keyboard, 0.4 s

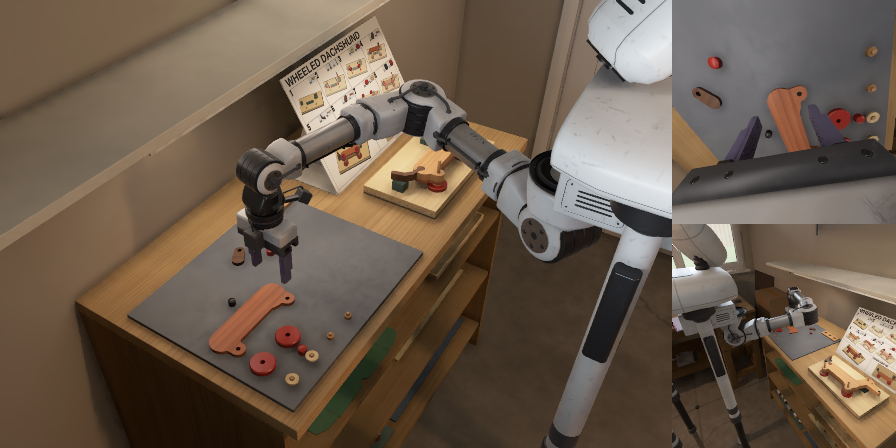R -136 868 915, 0 100 0, 78 0 -63, 66. Base. Camera 956, -1 64 77, 100 1 0

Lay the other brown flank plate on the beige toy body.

> a41 f18 s52 q4
